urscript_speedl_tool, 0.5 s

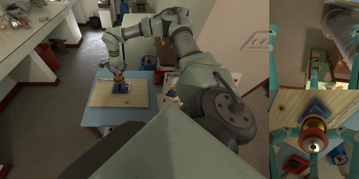R -107 490 500, 0 100 0, -15 0 99, 53, tips 0 -36 138, 28 16 135, -30 17 136. L -433 238 69, 0 100 0, 75 0 66, 142, tips 0 82 147, 71 -41 147, -71 -41 147. Base. Head -41 53. Camera 666, 0 80 60, 100 0 0

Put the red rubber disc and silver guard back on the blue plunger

speedl(in_tool([-0.001, 0.000, 0.013, 0.00, 0.00, 0.00]), a=5) # right
rq_move(188) # right
set_thumb([0.000, 0.003, -0.002]) # right
set_index([0.000, -0.003, 0.000]) # right
set_middle([0.000, 0.000, 0.000]) # right
speedl(in_tool([0.000, 0.000, 0.000, 0.00, 0.00, 0.00]), a=5) # left
rq_move(0) # left
set_thumb([0.000, 0.000, 0.000]) # left
set_index([0.000, 0.000, 0.000]) # left
set_middle([0.000, 0.000, 0.000]) # left
set_base([0.000, 0.000, 0.000])
set_head([0.00, 0.00])
